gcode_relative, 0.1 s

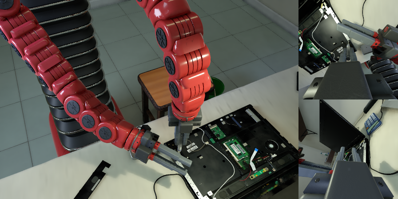R 761 173 111, 77 61 -16, 13 -40 -91, 24. L 691 199 125, 0 1 -100, -41 -91 -1, 10. Camera 1018 -49 763, -60 27 -75, 43 91 -1

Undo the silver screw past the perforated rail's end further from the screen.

T2 G91 G1 X-0.4 Y-0.1 Z0.1 A0.1 B0.0 C-12.6 S0.0
